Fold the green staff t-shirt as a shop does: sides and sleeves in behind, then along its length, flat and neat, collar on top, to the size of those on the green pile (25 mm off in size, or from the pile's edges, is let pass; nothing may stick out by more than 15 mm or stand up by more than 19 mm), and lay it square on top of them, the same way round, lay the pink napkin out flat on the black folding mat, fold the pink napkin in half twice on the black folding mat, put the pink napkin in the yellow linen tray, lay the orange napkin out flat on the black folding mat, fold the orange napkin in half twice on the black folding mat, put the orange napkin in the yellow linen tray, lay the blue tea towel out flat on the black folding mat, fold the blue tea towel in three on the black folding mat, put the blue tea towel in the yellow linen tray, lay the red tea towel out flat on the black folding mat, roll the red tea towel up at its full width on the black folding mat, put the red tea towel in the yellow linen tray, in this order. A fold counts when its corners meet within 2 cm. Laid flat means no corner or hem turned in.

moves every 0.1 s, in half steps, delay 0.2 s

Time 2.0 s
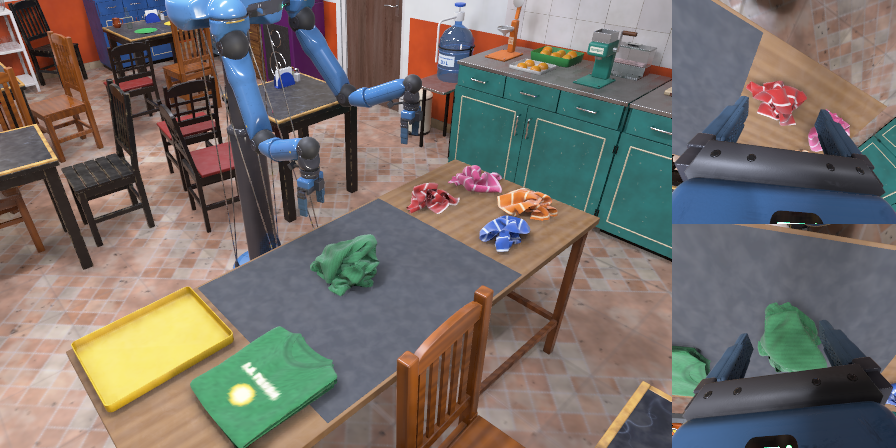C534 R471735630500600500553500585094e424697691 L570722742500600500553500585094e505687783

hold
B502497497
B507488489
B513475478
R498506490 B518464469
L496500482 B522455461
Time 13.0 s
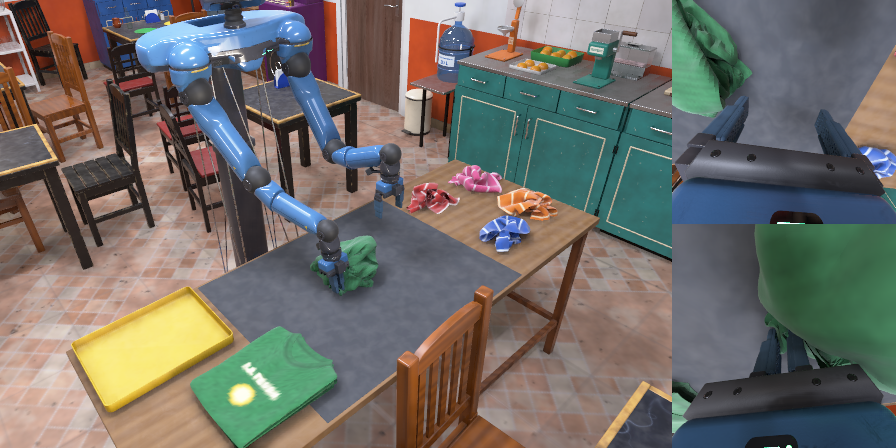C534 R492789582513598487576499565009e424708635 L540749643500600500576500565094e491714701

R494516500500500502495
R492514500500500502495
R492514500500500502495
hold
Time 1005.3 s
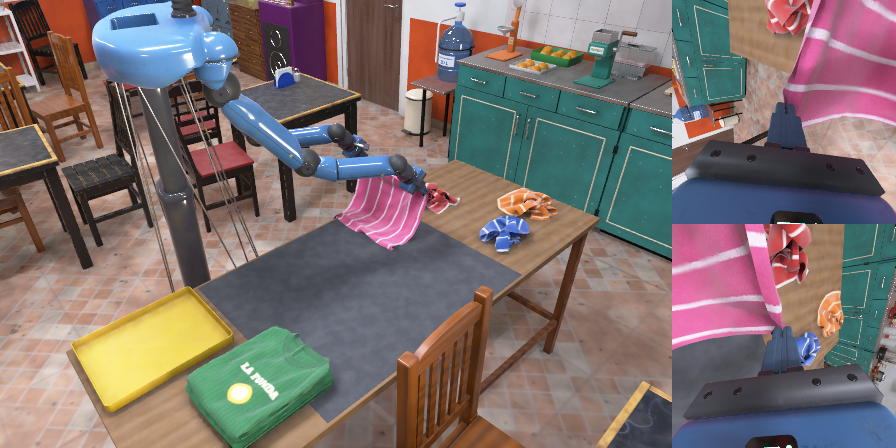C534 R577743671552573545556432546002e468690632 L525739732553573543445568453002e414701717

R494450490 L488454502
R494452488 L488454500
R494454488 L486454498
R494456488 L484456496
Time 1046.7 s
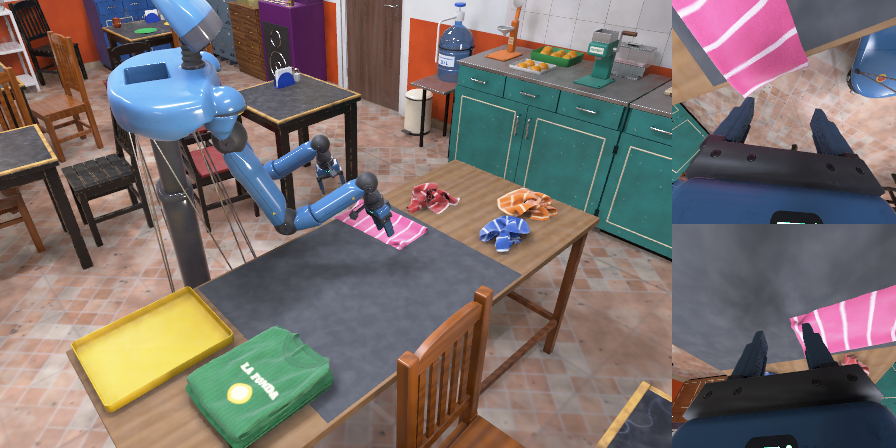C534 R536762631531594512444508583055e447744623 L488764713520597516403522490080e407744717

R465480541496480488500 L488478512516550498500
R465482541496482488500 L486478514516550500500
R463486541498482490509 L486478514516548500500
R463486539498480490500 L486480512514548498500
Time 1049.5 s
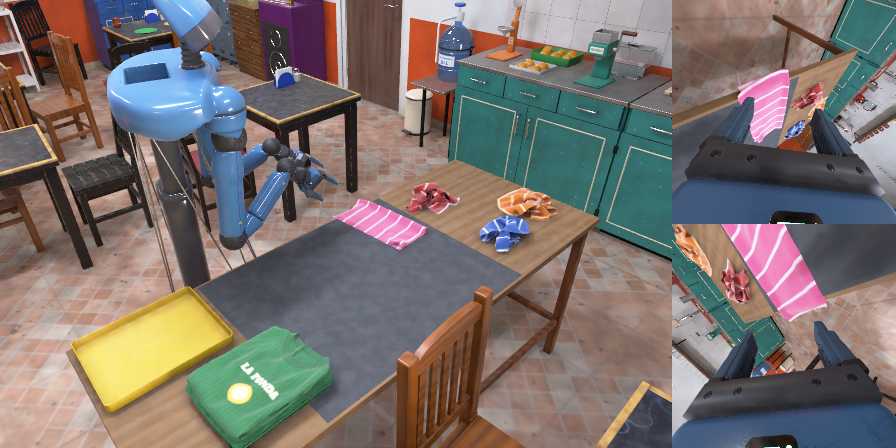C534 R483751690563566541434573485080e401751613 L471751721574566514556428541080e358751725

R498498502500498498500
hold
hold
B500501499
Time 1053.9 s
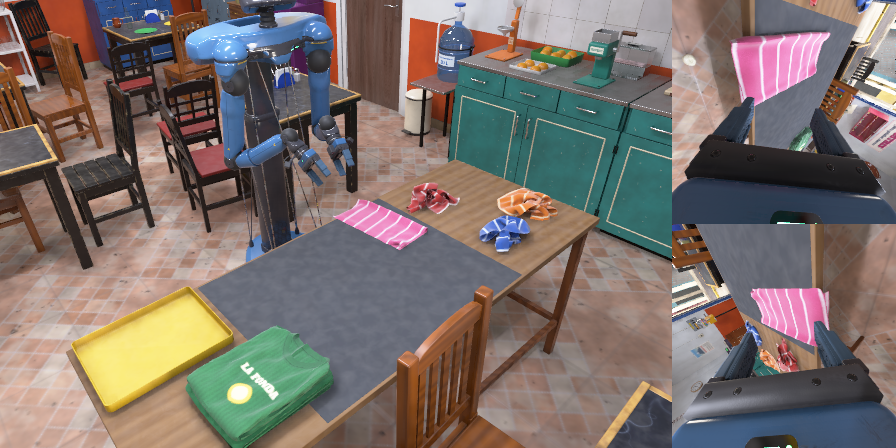C534 R480752712561563453459577550080e377751764 L503752731535563431541423451080e472751843

R500546500e500544500 L500546500e500544500
R500552498e496542502 L500552498e500542504
R500548498e496540502 L500548498e500540504
R500542500e498540500 L500542500e500540502
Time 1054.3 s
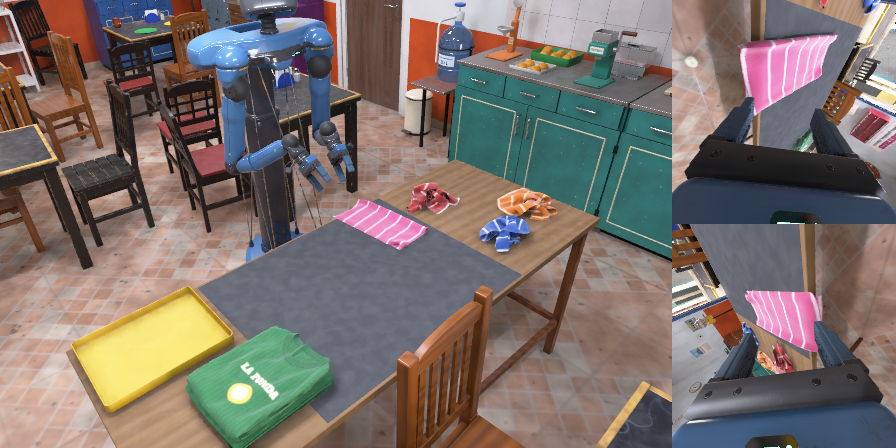C534 R480760712561563453459576550080e376757765 L503760732535563431541423451080e472757843

R500538502e500540500 L500538502e500540500
R500538502e500540500 L500538502e500540500
R500530500e504540498 L500530500e500540496
R500516500e506530498 L500516500e500530492
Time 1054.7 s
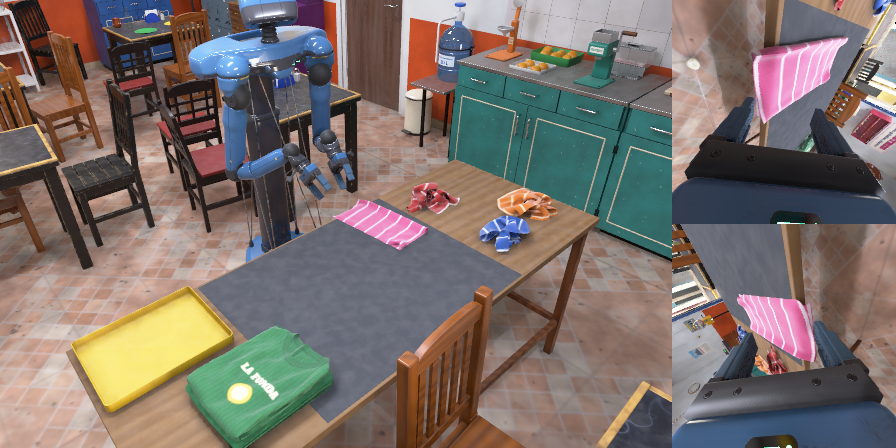C534 R480770712561563453459577550080e376766765 L503770732535563431541423451080e472766844

hold
hold
hold
hold
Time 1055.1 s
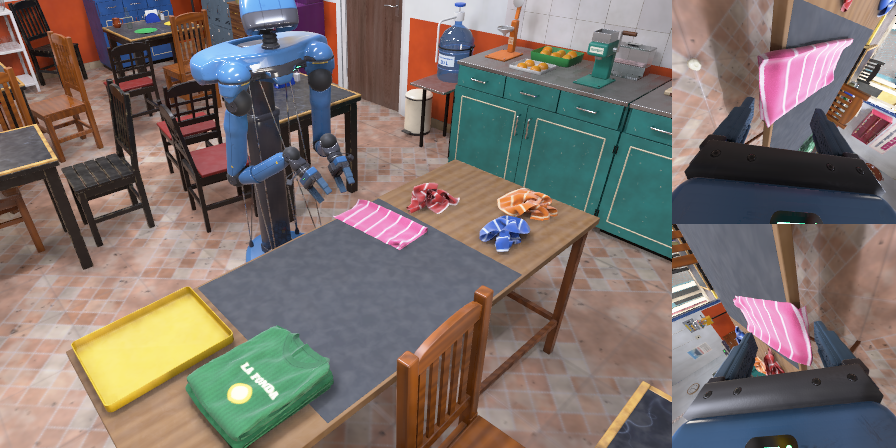C534 R480773712561563453459577550080e377772764 L503773732535563431541423451080e472772843

R500504500494500494500 L500502500494500494500
R502506502486500490500 L500506500486500490500
R502512504484500488500 L500512502484500488500
R502518504484500486500 L500516504484500486500
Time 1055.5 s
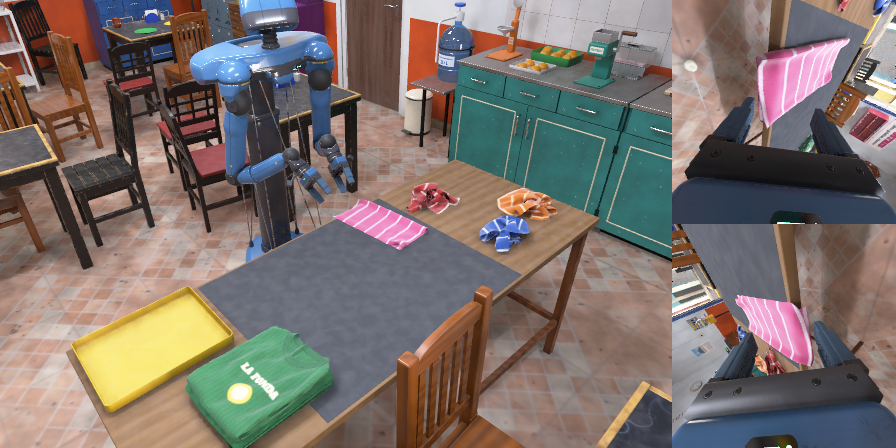C534 R480773712563560451461579547080e375771765 L504773732537560429539420453080e472771844

R502522506484500486500 L500522506484500488500
R502526510484498488500 L498528508484500488500
R504528510484498488500 L500528508484500488500
R504526510484500486500 L500526506484500488500
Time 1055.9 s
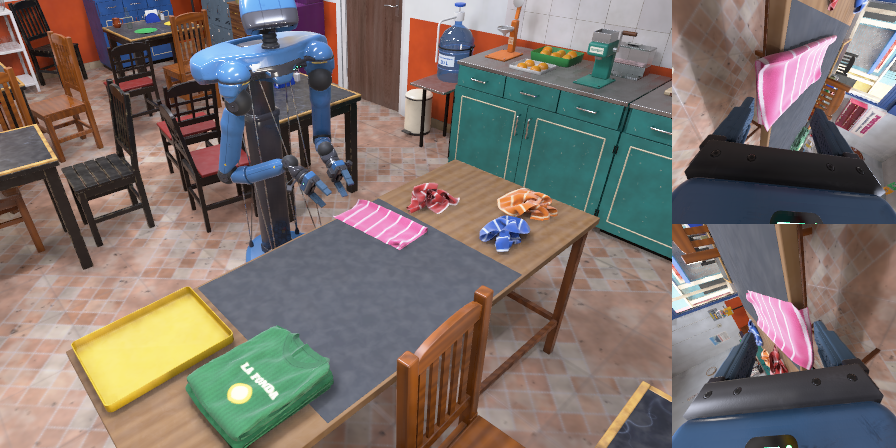C534 R480777713568547444470588537080e366769766 L504777733542547423531412463080e472769854

R504526508486500486500 L500524504486500486500
R504526506486500488500 L500524504486500486500
R504526504484500488500 L500524502484500488500
R504526504484500488500 L500524500484500488500
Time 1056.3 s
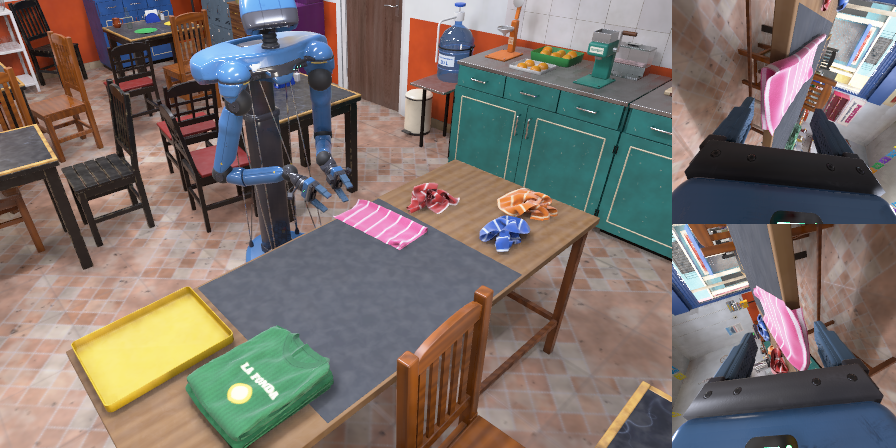C534 R481784715573533440478594526080e360767765 L504783734547533418521406474080e473766861

R504526504484500486500 L500526500484500488500
R504526504484500486500 L500526502484500486500
R504524504484500488500 L500524502484500486500
R504518502484500488500 L500518500484500488500
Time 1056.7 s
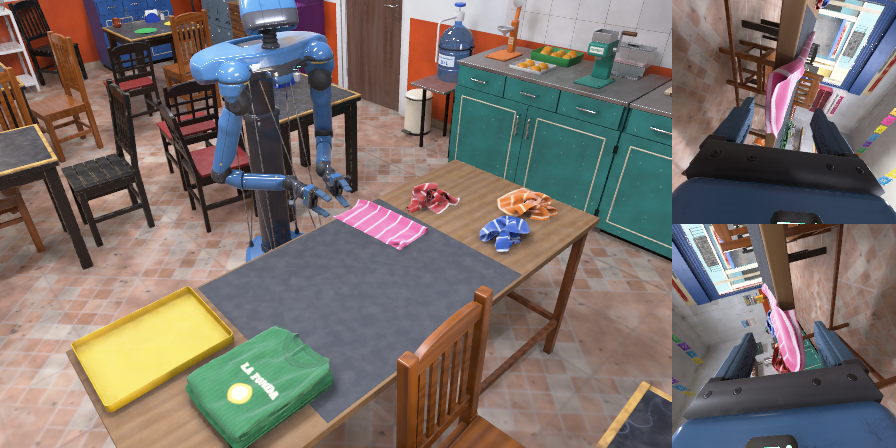C534 R482789716575518437488598514080e359767763 L504789734549519415512402486080e474766863

R502512502486500486500 L500512500484500488500
R500506502486500486500 L500506500486500488500
R500502502 L500502500490500492500
L500500500
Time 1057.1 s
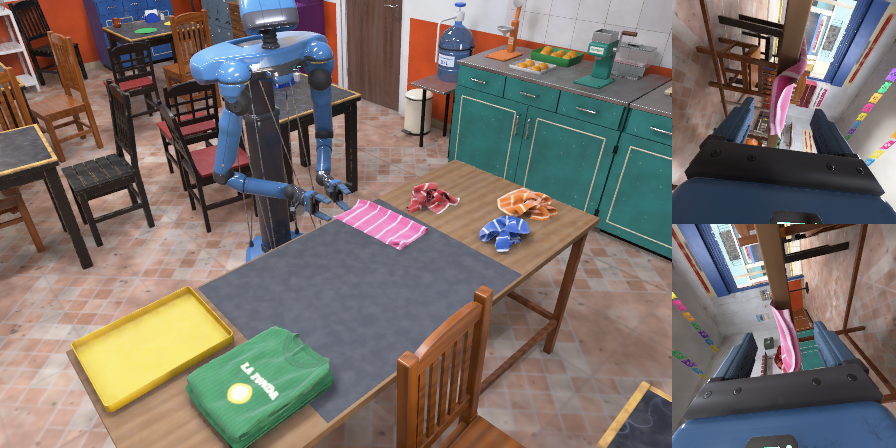C534 R483793717576503435498600503080e362768762 L503793734550504413502400497080e475766862

hold
hold
R510498486 L510498488
R522498474 L520496474
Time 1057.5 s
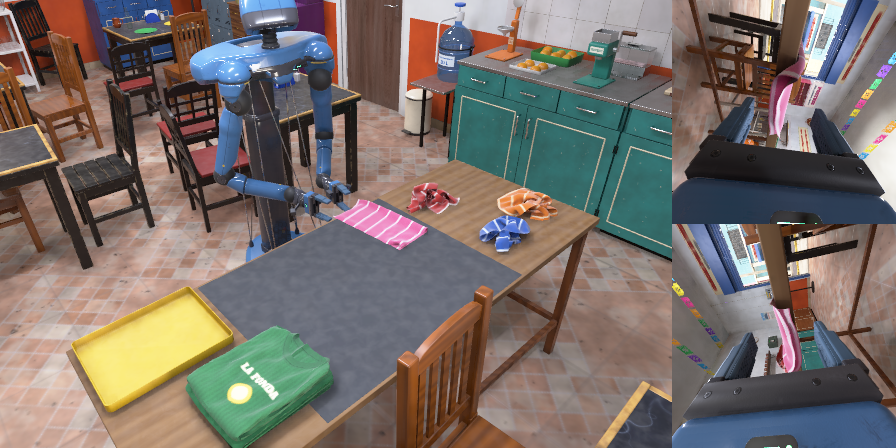C534 R483793717576500435500600501080e362768761 L503793734550500413500400500080e475767861

R529498468 L529498466
R531498464 L531500462
R527496468 L527498468
R520496476 L520498478
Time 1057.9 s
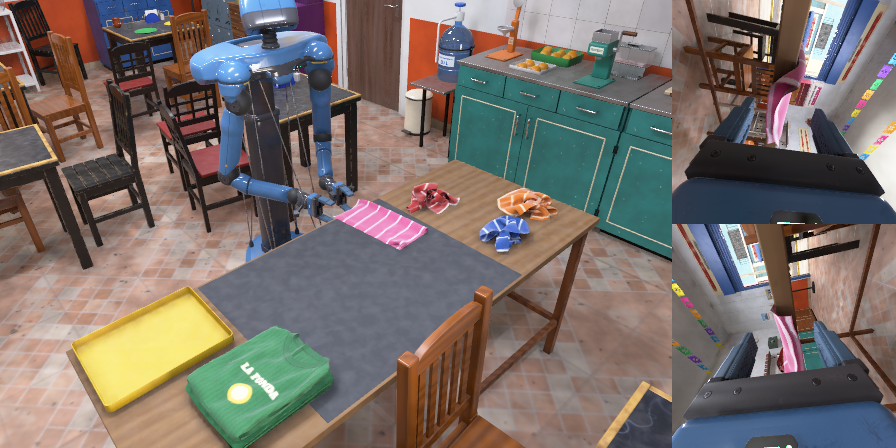C534 R488793711576500435500600501080e367770763 L508793728550500413500400500080e472768856

R516500484 L516498482
R514498486 L512498484
R508498488 L508498488
R504498492500500500495 L506498494500500500495
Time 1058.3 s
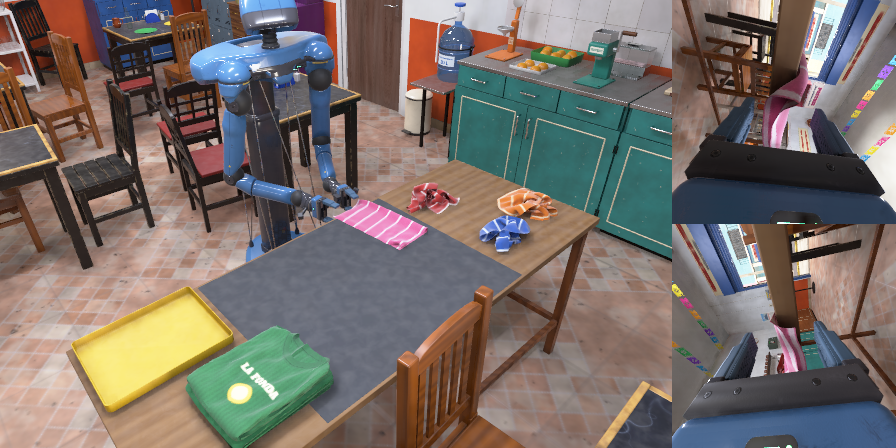C534 R492792706576500435500600501080e373771764 L512792723550500413500400500080e471770850

R502496496 L504496498
R502494498498500500490 L502494500500500500491
R502494500 L500494500
R500494502500500500494 L500494500500500500494
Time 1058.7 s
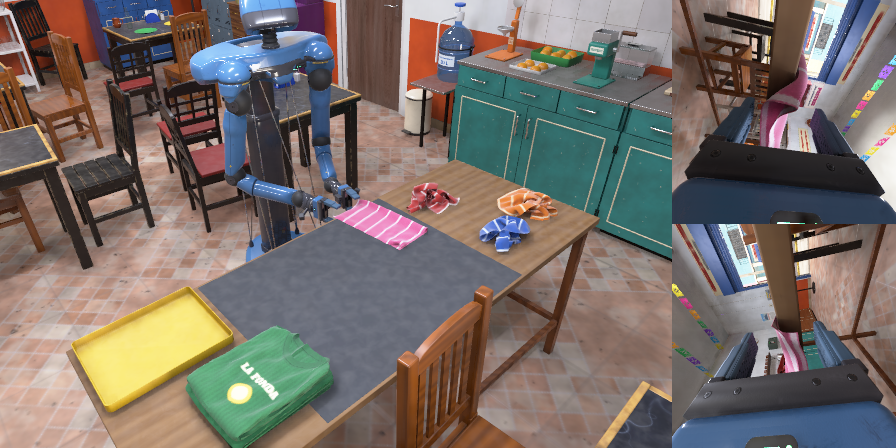C534 R493792705576500435500600500072e374771764 L514792722550500413500400500076e471771848

R498492504 L498492502
R494492504500500500494 L494492506500500500494
R492494506 L494492508
R492494508500500500494 L494494508500500500493
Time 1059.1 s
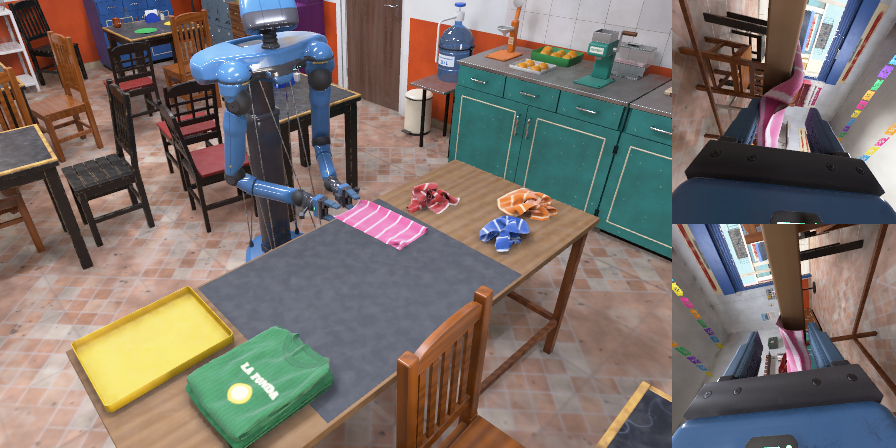C534 R493790705576500435500600500059e374771764 L513790722550500413500400500059e471770849

R494494508 L494494506
R496494506500500500494 L494494506500500500494
R496492504 L496494504
R498492502500500500496 L498494502500500500497
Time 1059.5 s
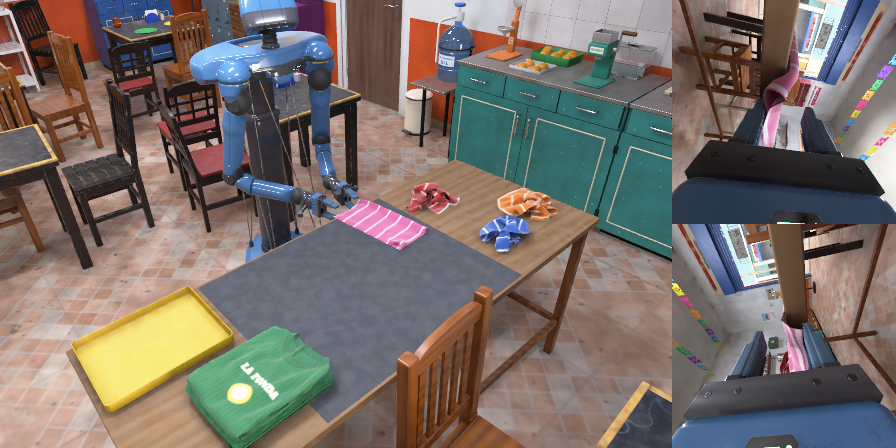C534 R492789707576500435500600500047e372771764 L512789724550500413500400500046e471770851

R500492500 L500494500
R502494498500500500496 L502494498500500500495
R504496496 L504494496
R504496496500500500494 L504494494500500500494
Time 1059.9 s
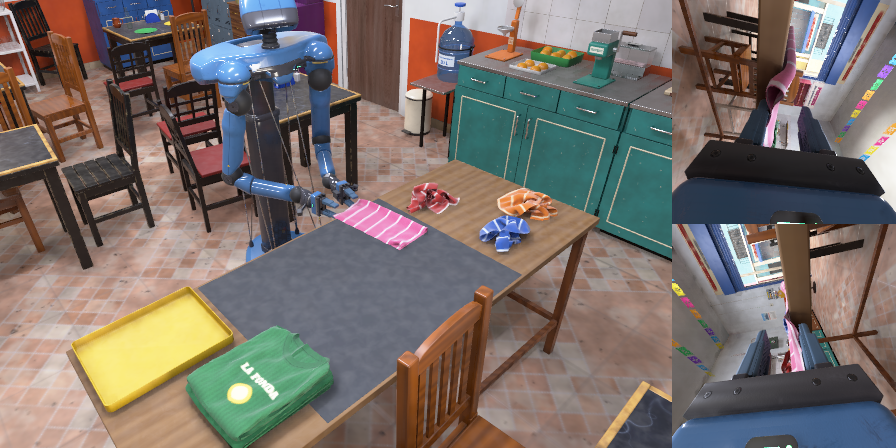C534 R491788707576500435500600500038e371771764 L512788724550500413500400500038e471770852

R506498494 L504496494
R508498492 L506498492
R506498492 L506500492
R504500494 L506498494
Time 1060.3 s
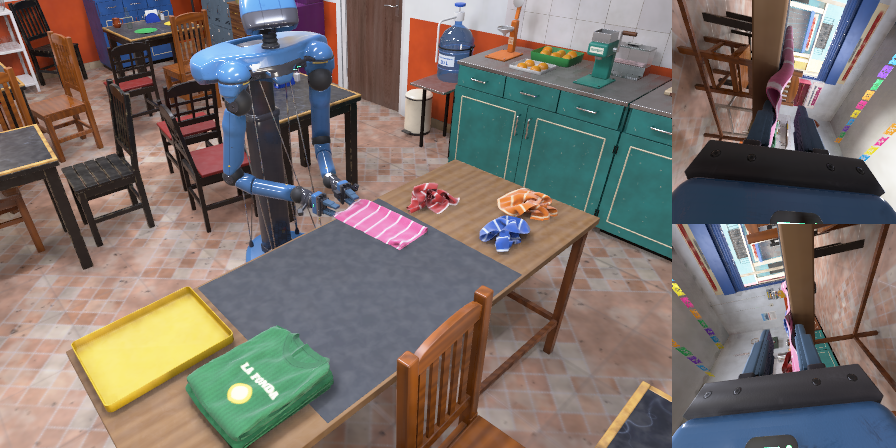C534 R493787706576500435500600500032e372771764 L513787723550500413500400500032e471770851

R502500496
hold
L500500500
hold
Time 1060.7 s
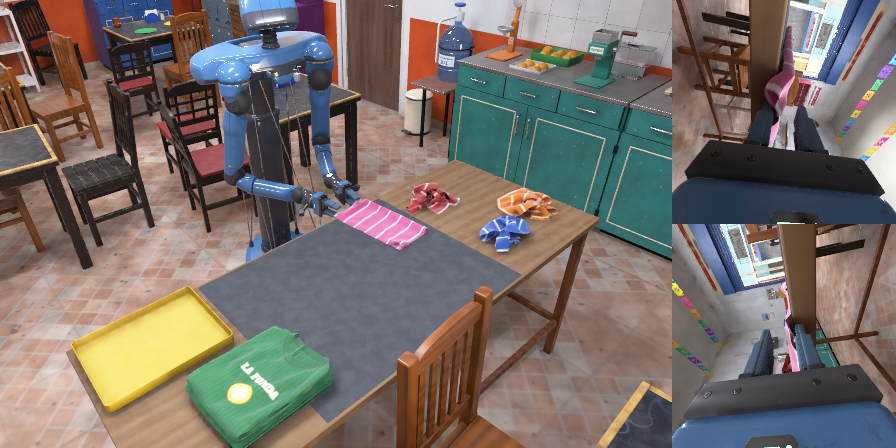C534 R493787704576500435500600500032e373771764 L514787722550500413500400500032e471770850

R500500500500500500490 L500500500500500500490
R500504500 L500504500
R500508500500500500480 L500506502500500500481
R502510500 L500508500
R502510502500500500477 L500512500500500500468
R500510502 L498510500
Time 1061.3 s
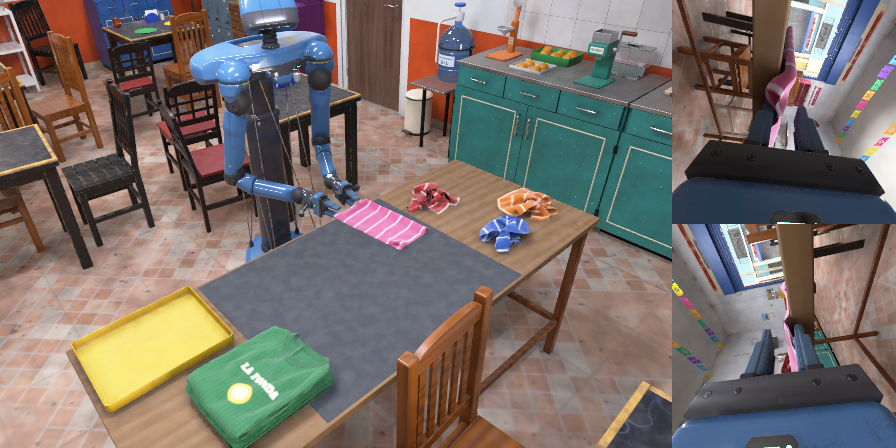C534 R493788704576500435500600500023e373771764 L514787722550500413500400500032e471770849

R498508500 L500506500
L500504500
R500504500 L500504500
hold
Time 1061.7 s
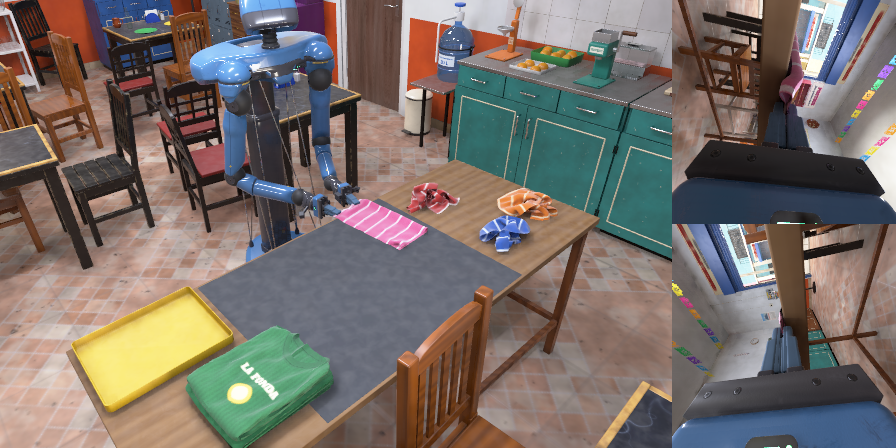C534 R494790705576500435500600500002e374771764 L514789722550500413500400500006e471770849

hold
L500500500
hold
hold
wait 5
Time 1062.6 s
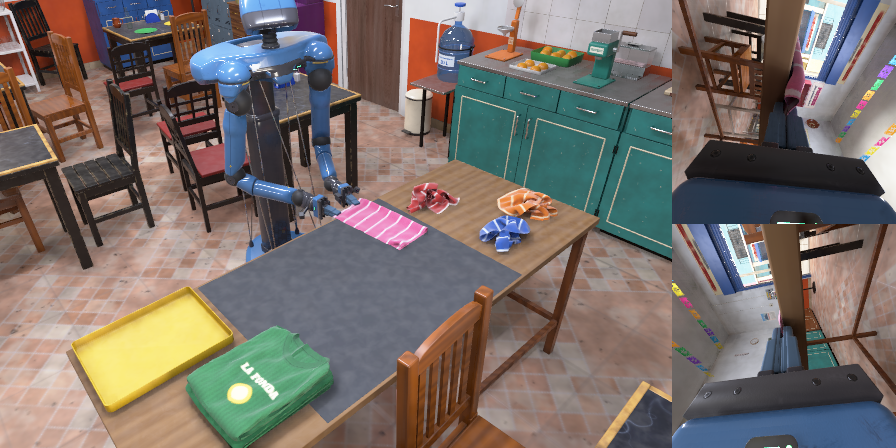C534 R494791705576500435500600500002e374771764 L514790722550500413500400500006e471770849

hold
L500500500
hold
hold
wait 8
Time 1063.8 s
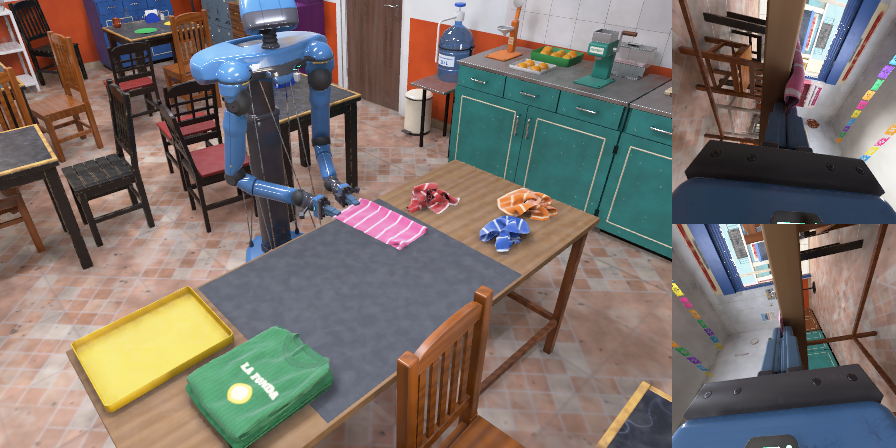C534 R494791705576500435500600500002e374771764 L514790722550500413500400500006e471770849

hold
hold
hold
hold
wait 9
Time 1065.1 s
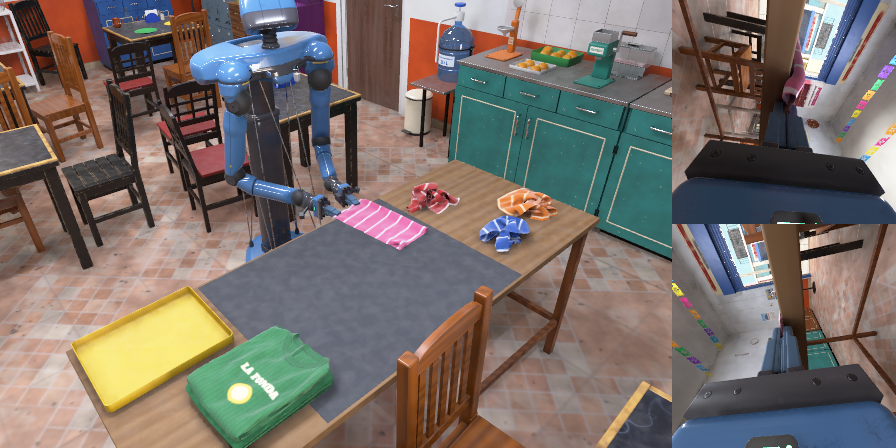C534 R494791705576500435500600500002e374771764 L514790722550500413500400500006e471770849

hold
hold
hold
hold
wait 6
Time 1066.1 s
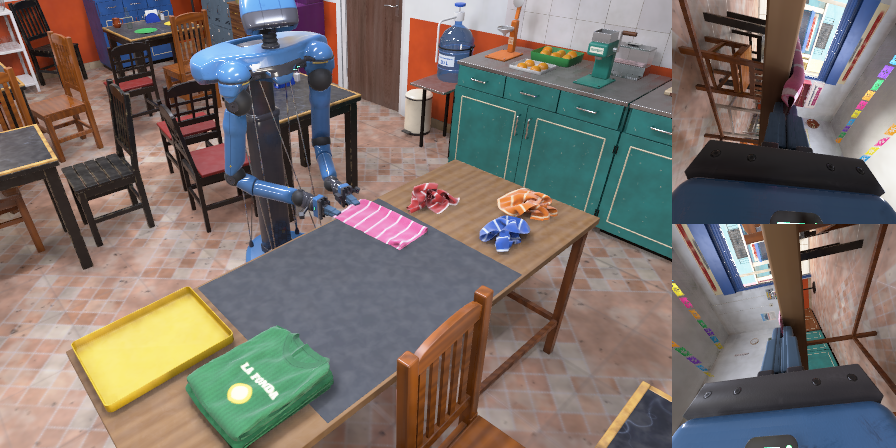C534 R494791705576500435500600500002e374771764 L514790722550500413500400500006e471770849

hold
hold
hold
hold
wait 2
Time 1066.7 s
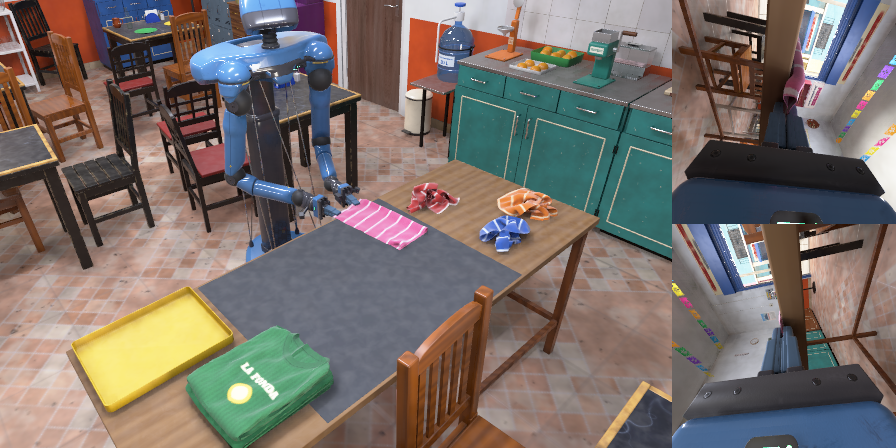C534 R494791705576500435500600500002e374771764 L514790722550500413500400500006e471770849

hold
hold
hold
hold
hold
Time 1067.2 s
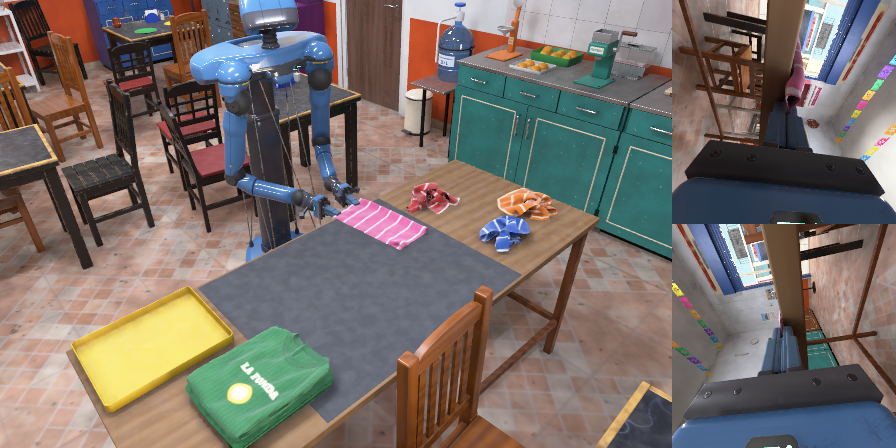C534 R494791705576500435500600500002e374771764 L514790722550500413500400500006e471770849

hold
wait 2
L498500500500500500500
L500500500
R498498498504500502500 L502496500504498502500
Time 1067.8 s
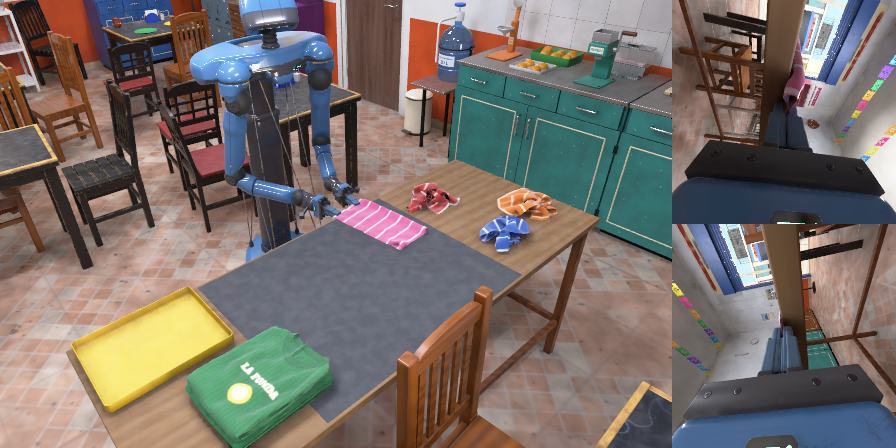C534 R494791705576500435500600500002e374771764 L514790722550500413500400500006e471770849

R498492498508500506500 L500492502510500508500
R496486500512500510500 L498486504512500510500
R496480504514500512500 L498480504512500510500
R498478504516500512500 L498480500514500512500
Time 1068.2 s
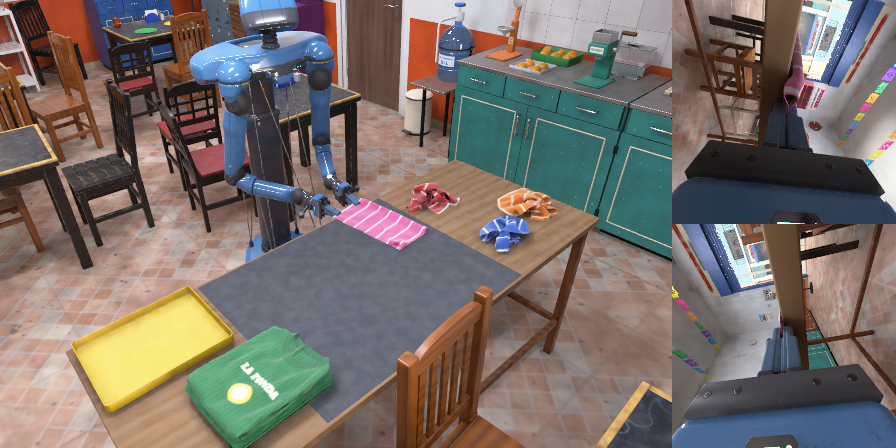C534 R493790704576504435498600503002e373771764 L514790722550504414503400497006e471770849

R500482500516500514500 L500482500518500514500
R502484498518500516500 L500482498518500516500
R504482500518500516500 L500484496518500516500
R504482500518500516500 L502482496520500516500
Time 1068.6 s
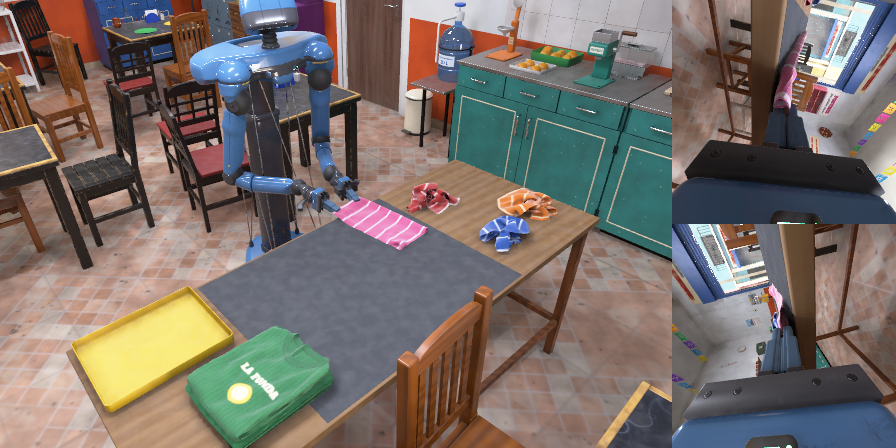C534 R493786705575518437488598515002e372771765 L514785722550518415512402486006e470770851

R504482496520500516500 L502482496520502516500
R504480494520500516500 L504480494520502516500
R504478494520500516500 L506478492520500516500
R506476492522500518500 L504478492522500518500
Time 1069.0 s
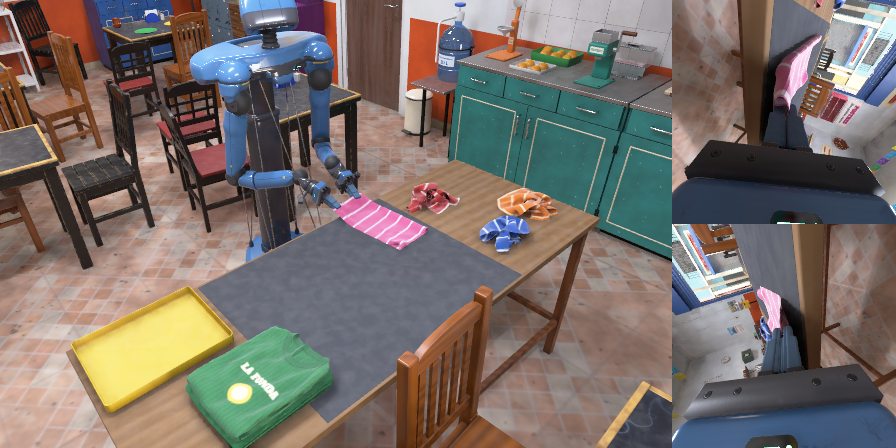C534 R494782704572536440477593528002e376772764 L514781721546536419524407472006e470771847

R508476492522500518500 L506478494522500518500
R506478494520500518500 L506478494520500516500
R504484496520500518500 L504484496522500516500
R504490498518500514500 L502490498518500514500
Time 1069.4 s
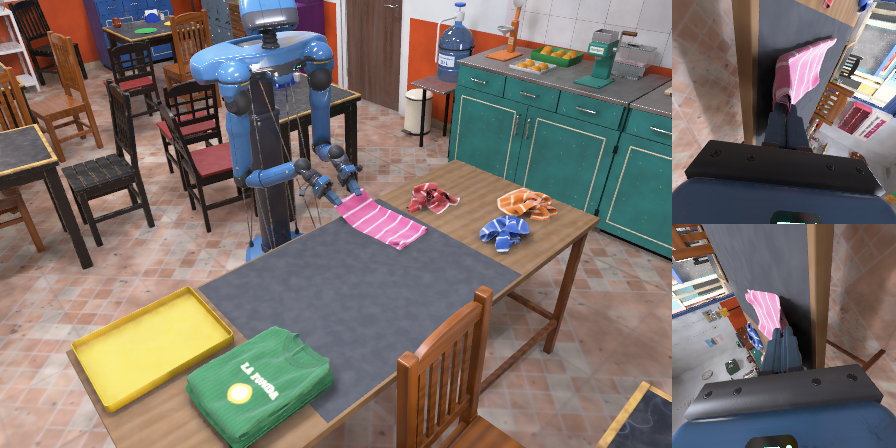C534 R495777703566554448465584542002e386773761 L515777720540554426535416458006e472773836

L500496498508500508500
R500498500502500502500
hold
hold
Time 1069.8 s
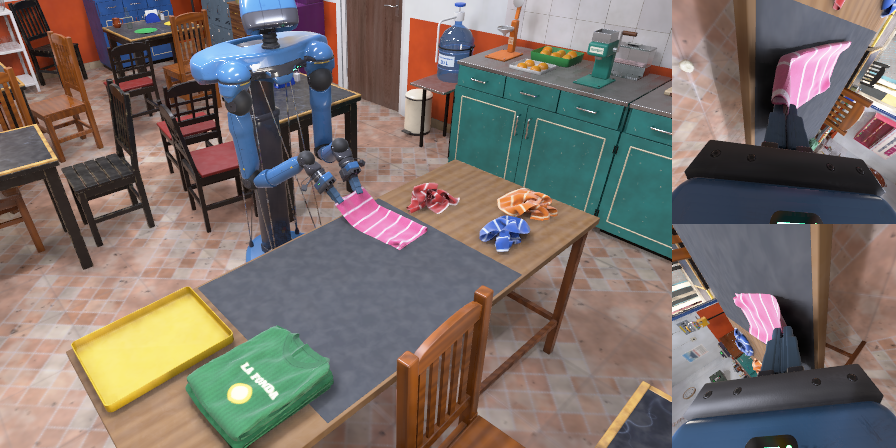C534 R496774702560566455457574551002e395773757 L516774719534566433543426449006e475773826

hold
hold
hold
hold
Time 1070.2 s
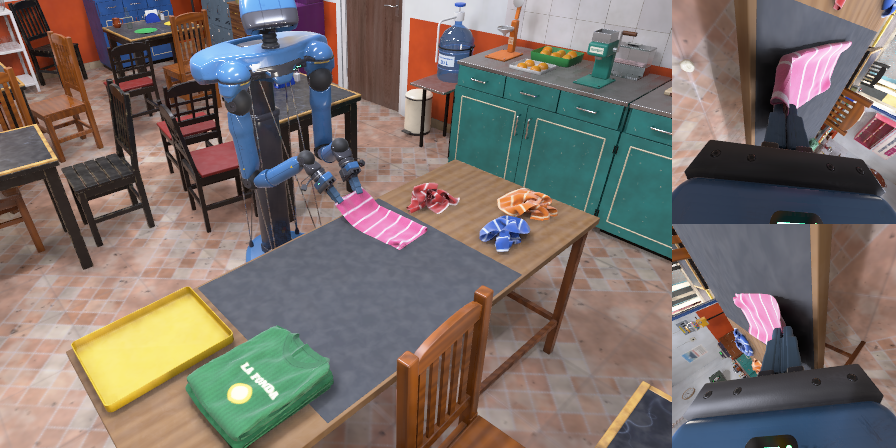C534 R496774702560566455457574551002e395773757 L516774719534566433543425449006e475773826

hold
hold
hold
hold
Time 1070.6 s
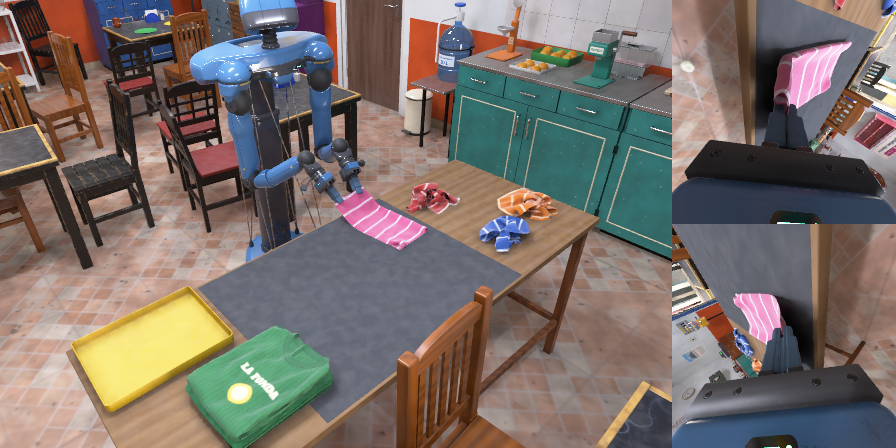C534 R496774702560566455457574551002e395773757 L516774719534566433543425449006e475773826

hold
hold
hold
hold
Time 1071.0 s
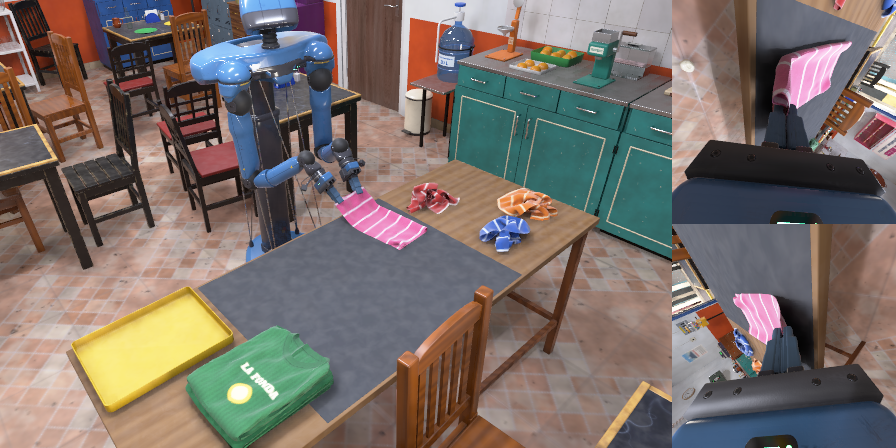C534 R496774702560566455457574551002e395773757 L516774719534566433543425449006e475773826

hold
hold
hold
hold
